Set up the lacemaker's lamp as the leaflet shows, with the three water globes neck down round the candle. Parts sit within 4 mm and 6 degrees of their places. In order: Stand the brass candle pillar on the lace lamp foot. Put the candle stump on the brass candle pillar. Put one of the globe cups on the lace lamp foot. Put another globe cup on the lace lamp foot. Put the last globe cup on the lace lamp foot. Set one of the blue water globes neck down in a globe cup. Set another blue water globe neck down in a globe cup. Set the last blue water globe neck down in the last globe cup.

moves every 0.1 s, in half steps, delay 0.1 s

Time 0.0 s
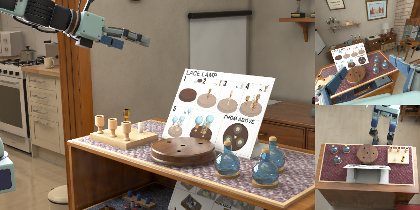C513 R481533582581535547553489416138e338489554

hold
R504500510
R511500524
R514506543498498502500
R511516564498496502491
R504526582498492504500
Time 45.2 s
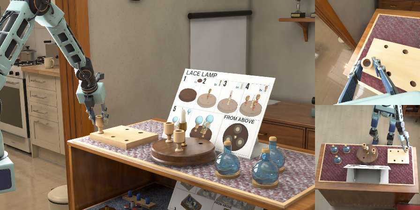C513 R436618715510581558599500483035e402501616

R506450498
R516446493
R539446484500504500500
R563452477500510500500
R587462468500520500500
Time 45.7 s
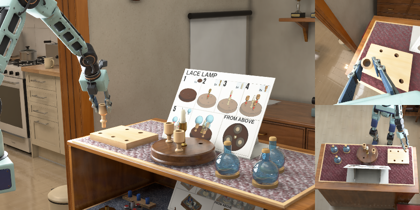C513 R442604712511581558598500481035e395496613

R596470464500528500500
R602476459500532500500
R604482459500532498500
R602486457500532498500
R602486455500534498500
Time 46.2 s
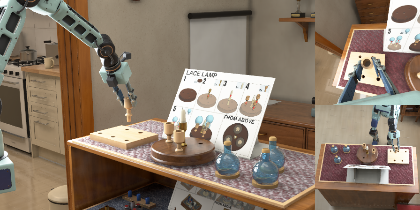C513 R469597702525581553590500457035e396496612

R600488450500534500500
R596488446500534500500
R595488440500534498500
R593490438500534498500e517514511
R589492434500534500500e518514509
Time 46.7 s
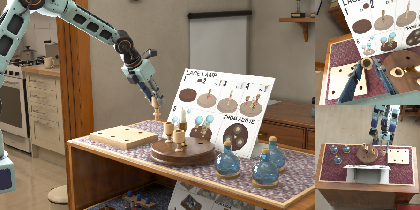C513 R496594688541581543572500431035e399499615

R585492428498534500500
R583494424498534498500
R581498422500532498500
R581510422500532500500
R577520427500528500500e531536525
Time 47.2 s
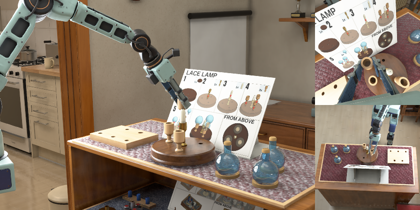C513 R519593668551581528547500412035e405504619

R562536445500520498500
R544544460500512498500
R525542477
R512534491
R502520498
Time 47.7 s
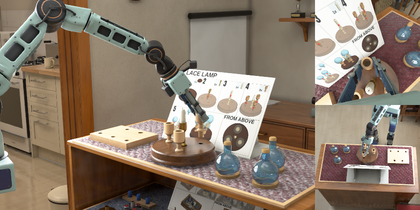C513 R532603656555581521535500406035e414512622

hold
hold
hold
hold
R500504502
R498506502
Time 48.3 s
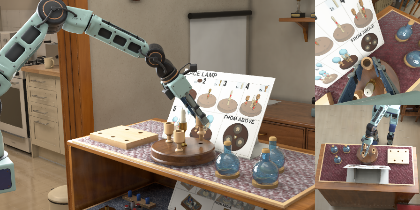C513 R532604656555581521535500406035e415513622

R498508500
R498510500
R500512500
R500512500
R500510498
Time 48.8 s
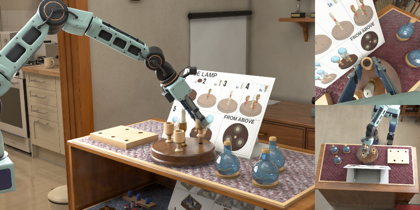C513 R532607657555581521535500407035e415514623

R500510498
R500510500
R500512502
R500512502
R500510500
